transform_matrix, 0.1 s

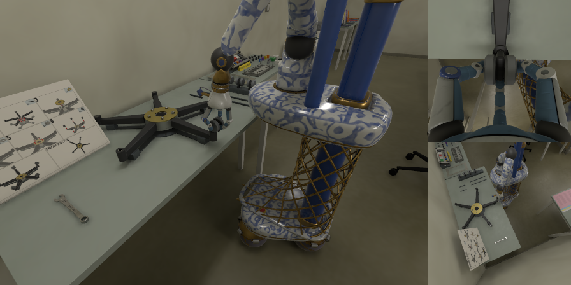R 222 330 882, 8 1 -100, -48 -87 -5, 32, tips 0 -30 144, 25 18 144, -9 6 141. Base. Camera -193 916 1296, 50 -66 -56, -81 -58 -3
matrix: 0.872 -0.483 0.078 0.222 -0.485 -0.874 0.014 0.330 0.061 -0.050 -0.997 0.882; gripper: 0.032; thumb: 0.000 -0.030 0.144; index: 0.025 0.018 0.144; middle: -0.009 0.006 0.141
base: 0.000 0.000 0.000

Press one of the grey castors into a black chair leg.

matrix: 0.864 -0.498 0.070 0.225 -0.500 -0.866 0.004 0.328 0.058 -0.038 -0.998 0.881; gripper: 0.018; thumb: 0.000 0.005 0.125; index: -0.016 -0.009 0.112; middle: 0.026 -0.015 0.107
